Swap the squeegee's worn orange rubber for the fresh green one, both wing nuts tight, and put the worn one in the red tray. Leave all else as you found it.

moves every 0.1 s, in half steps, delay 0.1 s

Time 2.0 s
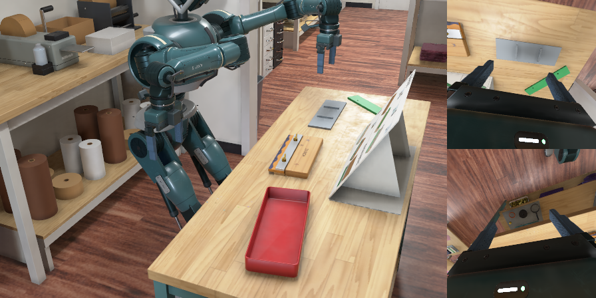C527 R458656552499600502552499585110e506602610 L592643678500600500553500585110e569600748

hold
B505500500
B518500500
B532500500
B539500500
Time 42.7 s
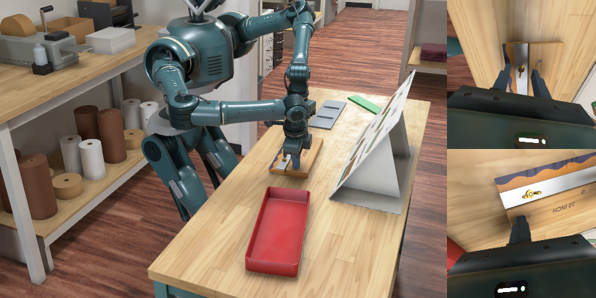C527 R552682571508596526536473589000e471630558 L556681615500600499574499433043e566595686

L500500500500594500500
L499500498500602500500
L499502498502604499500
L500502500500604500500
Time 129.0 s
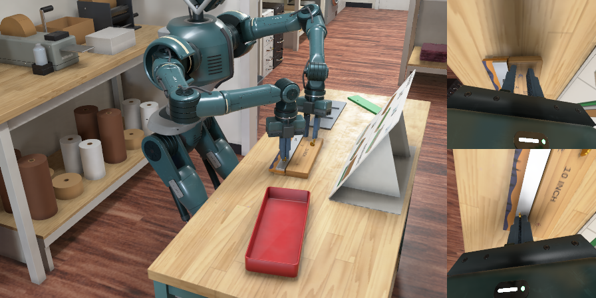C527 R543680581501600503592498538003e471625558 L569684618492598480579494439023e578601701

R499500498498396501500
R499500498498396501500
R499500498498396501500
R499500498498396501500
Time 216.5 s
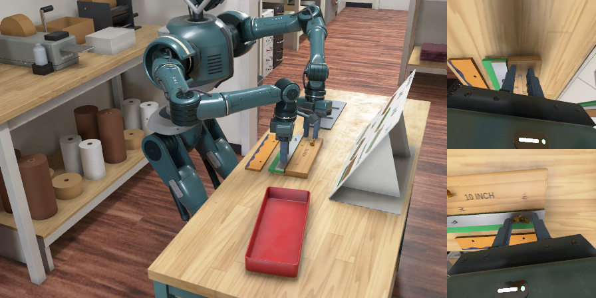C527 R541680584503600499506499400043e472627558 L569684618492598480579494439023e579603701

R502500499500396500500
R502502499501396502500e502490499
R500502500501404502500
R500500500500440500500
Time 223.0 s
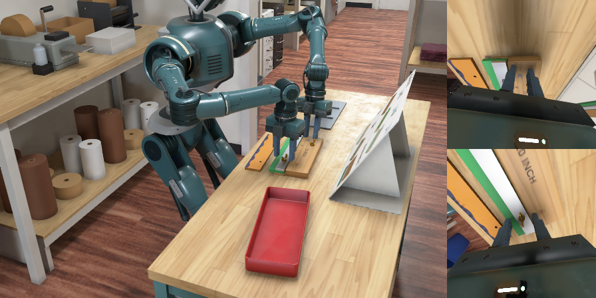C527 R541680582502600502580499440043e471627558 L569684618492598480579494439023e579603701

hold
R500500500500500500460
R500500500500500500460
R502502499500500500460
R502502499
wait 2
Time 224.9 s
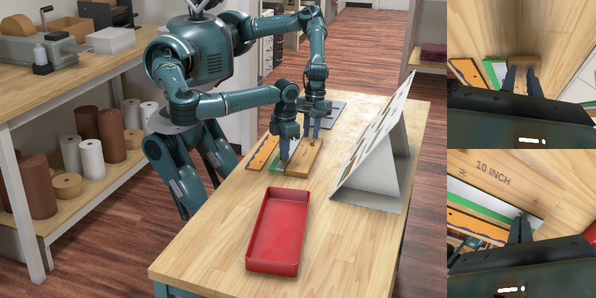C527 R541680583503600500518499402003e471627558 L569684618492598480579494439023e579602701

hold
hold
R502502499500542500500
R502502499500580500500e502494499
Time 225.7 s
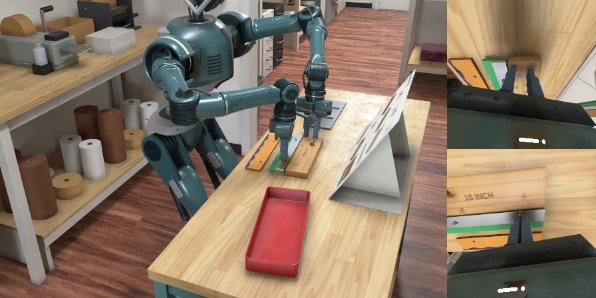C527 R541680584502600499474499403003e471627558 L569684618492598480579494439023e578603702

hold
R502502499500542500500
R502504499500580500500
R504504498500560500500
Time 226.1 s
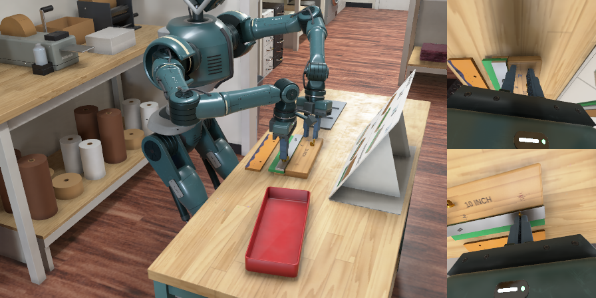C527 R542680584502600498443499418003e471627558 L569684618493598480579494439023e578603702

hold
hold
hold
R502504499500544500500
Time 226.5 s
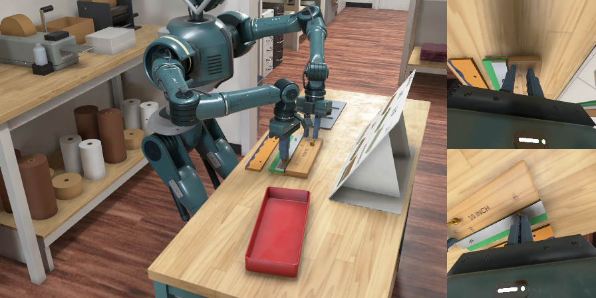C527 R542680584502600498440499420003e471627558 L569684618493598480579494439023e578603701

R502502499500580500500
R502502499500560500500
hold
hold
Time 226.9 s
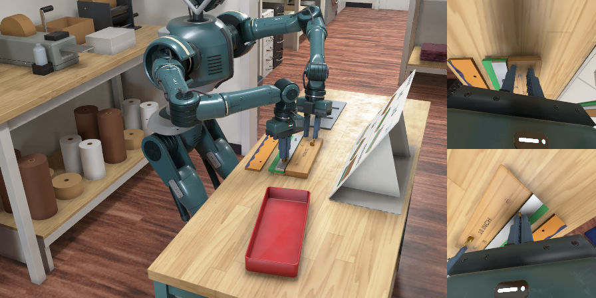C527 R543680585501600497414499449003e472628558 L569684618492598480579494439023e578603702

hold
R502502499500544500500
R502502499500580500500
R502502499500560500500
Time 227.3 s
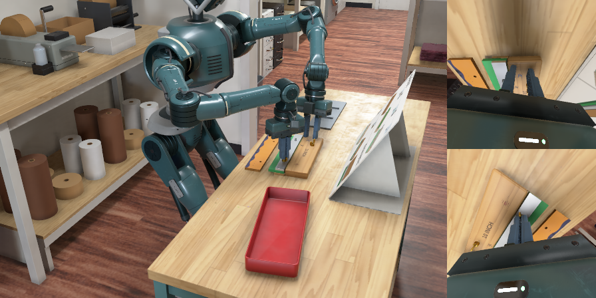C527 R543680584500600497403499477003e472628558 L569684618492598480579494439023e578603702

hold
hold
hold
R501504497500544500500
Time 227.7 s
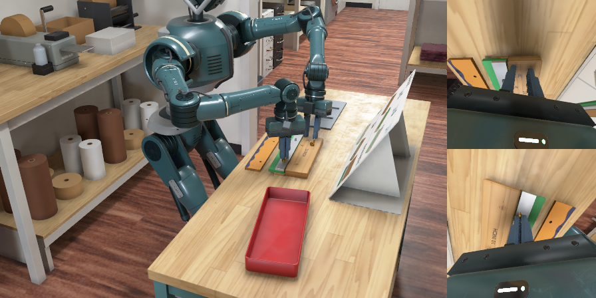C527 R544680584499600497401499486003e472628558 L569684618492598480579494439023e578603702

R501504497500580500500
R501504497500560500500
hold
R501504497500504500500
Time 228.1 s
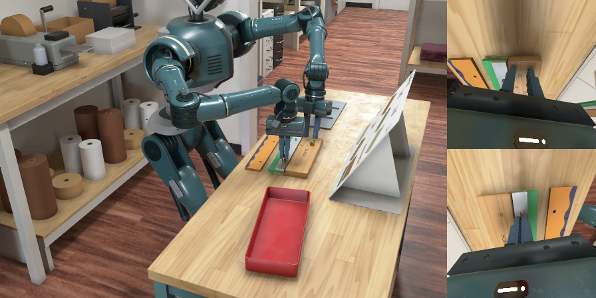C527 R544680584499600498403499525003e472629558 L569684618492598480579494439023e578603702

hold
R501504497500508500500
R501504497500544500500e497496499
R501502497500574500500
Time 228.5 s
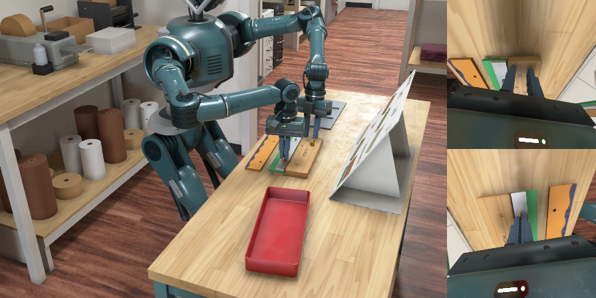C527 R544680584498600498408499538003e472629558 L569684618492598480579494439023e579603701

R501502497500556500500
R501502497500522500500
hold
hold
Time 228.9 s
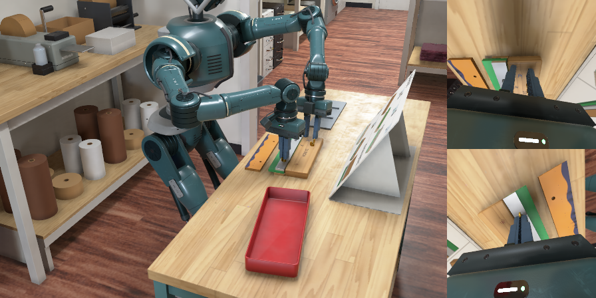C527 R545680583498600498420499560003e472629559 L569684618492598480579494439023e578603701

R499502498500500500540
hold
hold
hold
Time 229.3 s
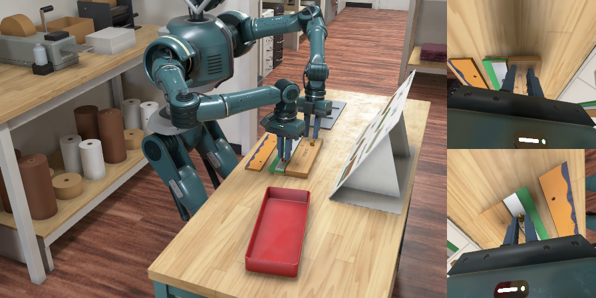C527 R544680583498600498420499561027e472629558 L569684618492598480579494439023e578603701

hold
hold
hold
hold
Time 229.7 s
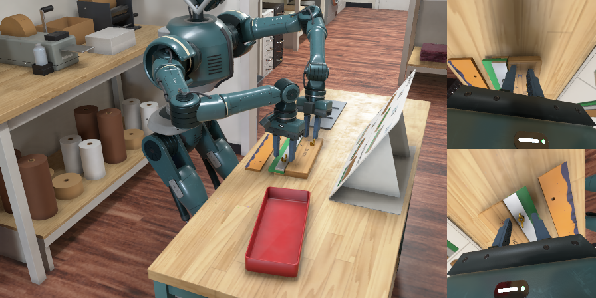C527 R544680583498600498420499560043e472629558 L569684618492598480579494439023e578603701

R502502499500492500500
R502502499500456500500
R502502499500418500500
R502502499500400500500
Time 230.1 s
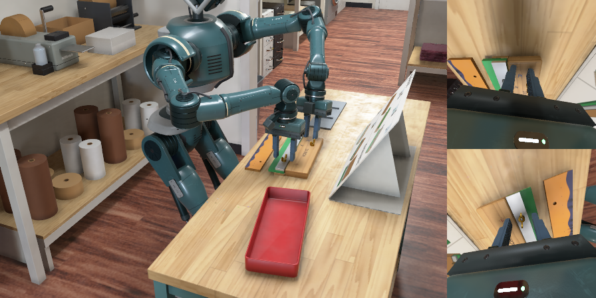C527 R544680584499600498405499532043e472629558 L569684618492598480579494439023e578603701

R502502499500396500500
R502500499500396500500
R499500498500396500500
R500500500500396500500e502488499
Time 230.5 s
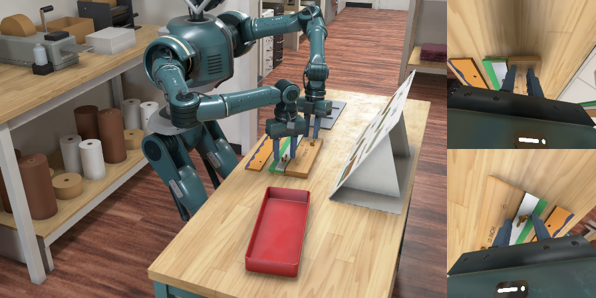C527 R543681584501600497415499448043e471629558 L569684618492598480579494439023e578603701

R501500502500396500500
R501500502500396500500
R500502500500396500500
R502502499500396500500
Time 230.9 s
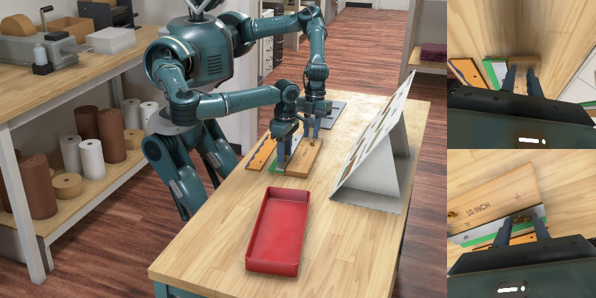C527 R541681584502600498477499403043e471627558 L569684618492598480579494439023e578603701

R503500501500396500500
R503500501500394500500
R500500500500394500500
R500502500500396500500
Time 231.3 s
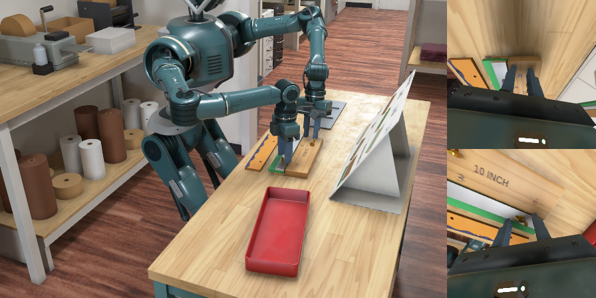C527 R541680583503600501553499415043e472627558 L569684618492598480579494439023e578603701

R500502500500404500500
R502500499500440500500
R502500499500478500500
hold
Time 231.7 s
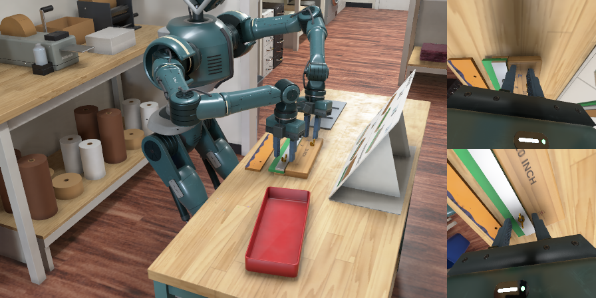C527 R541680582503600501580499440043e472627558 L569684618492598480579494439023e578603702

hold
R500502500500502500460
R500502500500500500460
R499500498500500500463
hold
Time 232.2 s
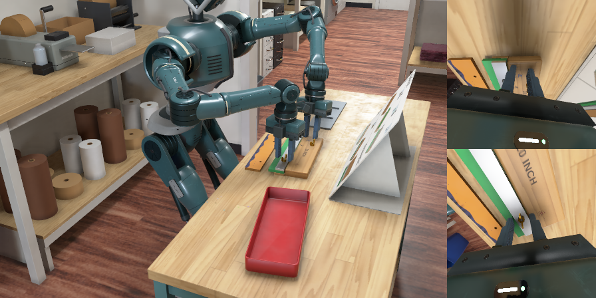C527 R541681582503600501580499440019e471627558 L569684618492598480579494439023e578603702

R502500499
hold
hold
hold
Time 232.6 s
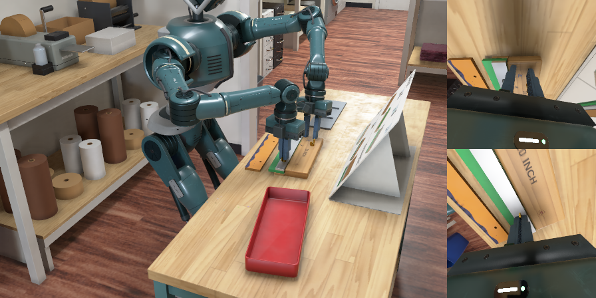C527 R541680582503600501580499440003e471627558 L569684618492598480579494439023e578603701

R502500499500506500500
R502500499500538500500e503496501
R502500499500574500500
R502500499500590500500
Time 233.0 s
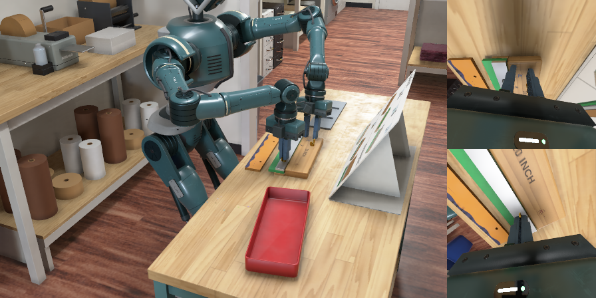C527 R541680582503600501566499425003e471627558 L569684618492598480579494439023e579602701

R502502499500592500500
R502500499500592500500
R502500499500586500500e504494500
R502500499500556500500
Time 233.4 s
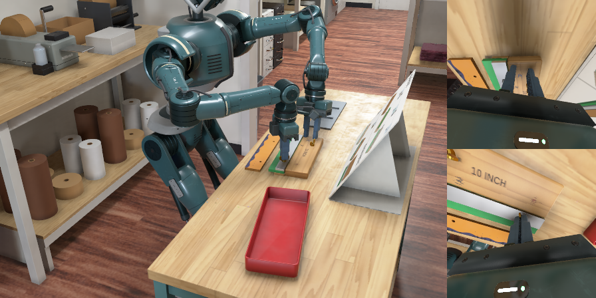C527 R541680584503600499504499400003e472627558 L569684618492598480579494439023e578603701

hold
hold
hold
R502500499500530500500
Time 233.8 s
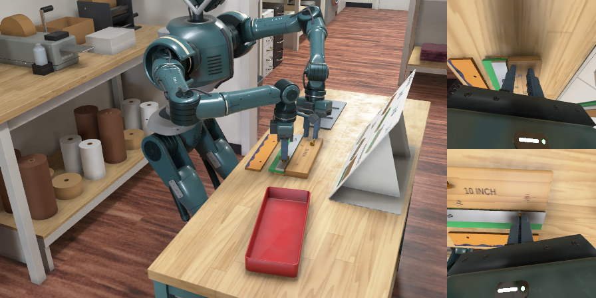C527 R541680584503600499488499401003e472627558 L569684618492598480579494439023e578603702

R502500499500554500500
R502500499500540500500
hold
hold
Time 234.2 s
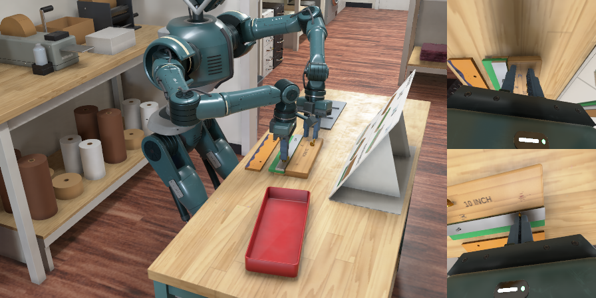C527 R542680584502600498463499407003e472627558 L569684618492598480579494439023e578603702

R502500499500546500500
R502500499500582500500
R502500499500560500500
R502500499500524500500
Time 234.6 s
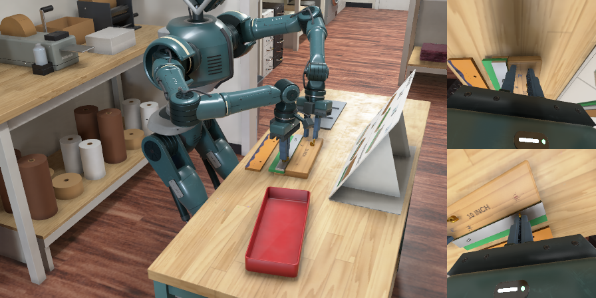C527 R542680584501600497434499425003e472628558 L569684618492598480579494439023e578603702

hold
hold
R502500499500526500500
R502500499500546500500
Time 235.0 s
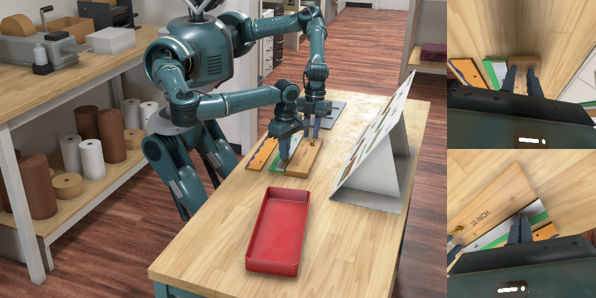C527 R542680584501600497429499429003e472628558 L569684618492598480579494439023e578603702

R502500499500536500500
hold
hold
R502500499500524500500
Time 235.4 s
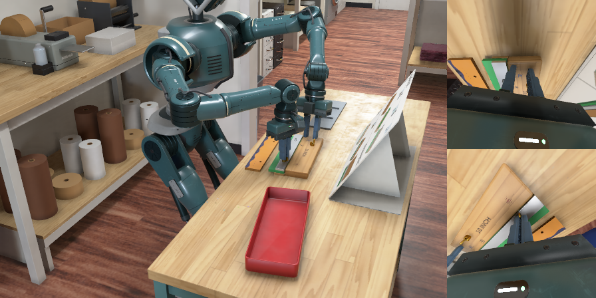C527 R543680584500600497417499444003e472628558 L569684618492598480579494439023e578603702

R502500499500540500500
R502500499502530499500
R502500499502514499500
hold
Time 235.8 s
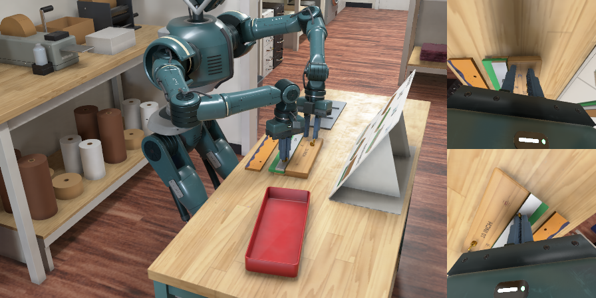C527 R543680584500600498409499458003e472628558 L569684618492598480579494439023e578603702

R502500499500506500500
hold
R502500499500508500500
R502500499500520500500
R502500499500532500500
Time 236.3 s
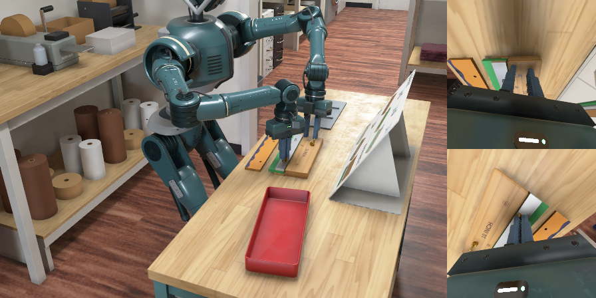C527 R543680584500600497408499460004e472628558 L569684618492598480579494439023e578603702

R502500499500526500500
hold
hold
R502500499500506500521
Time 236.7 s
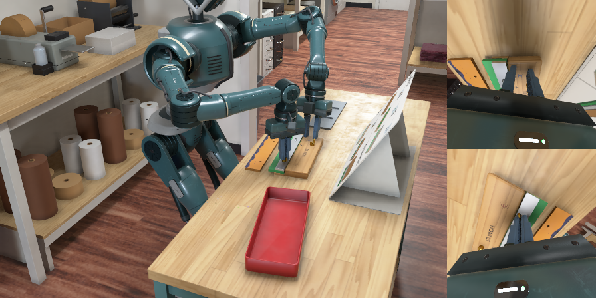C527 R543680584500600497404499471004e472628558 L569684618492598480579494439023e578603702

hold
hold
hold
hold
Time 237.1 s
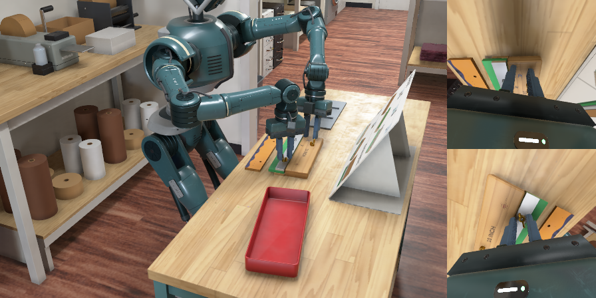C527 R544680584500600497404499473025e472628558 L569684618492598480579494439023e578603702

hold
R500488500 L500498500
R501476497502502499500 L499486498
R507478490504514500500 L498474496
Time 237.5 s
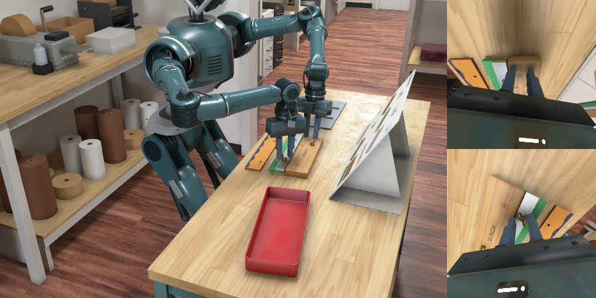C527 R544677584500600498403499475025e472628558 L569682618492598481579494439023e578602702

R509490482509528500500 L498472496
R512498479511534499500 L501480488504500498500
R514502478511536499500 L502490479509500496500
R515502480511536499500 L498496472511500495500
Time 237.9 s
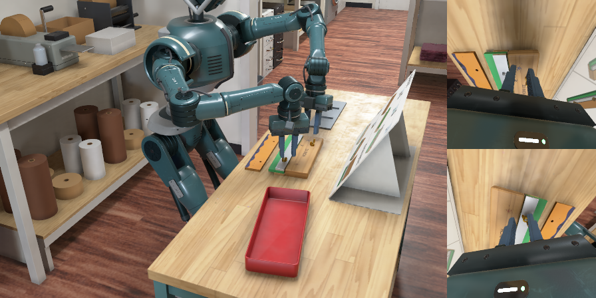C527 R547676579500600506400500501025e472628558 L569678614494599485579495439023e576600698

R513502481513534499497 L499498470513500494500
R513502481513534499500 L499500470514500496500
R513502481511536499500 L499502470514500496500
R514502483511534499500e500498500 L499500470513500494500
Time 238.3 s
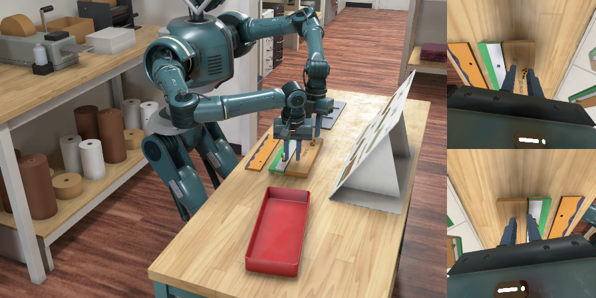C527 R550677575503599514403500524022e471629558 L569678609497600494579498438023e570602687

R513506485511530499500 L500500471513500494500
R508520490506518499500 L499506483509500496500
R503532497 L498512496
R500526500 L501512502
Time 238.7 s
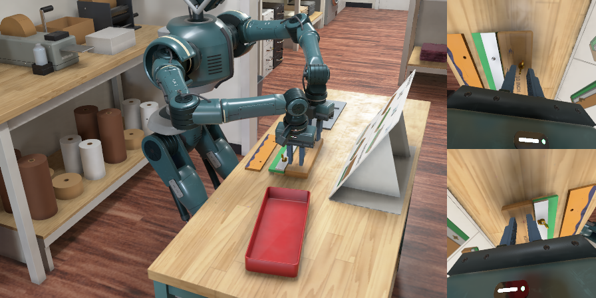C527 R552681573506598518407498537022e471630559 L569680605500600500579500438023e565605680

R500514500 L498512501
R500508500 L498514501
R498508501 L500512500
R497510499 L502508499
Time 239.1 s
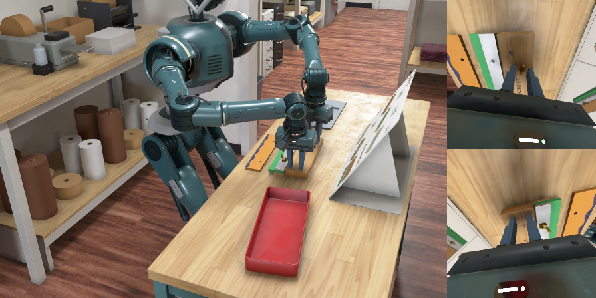C527 R552682573506598518407499537022e471631559 L568682605500600500579500438023e565606680

hold
hold
hold
L500500500500500500477
hold
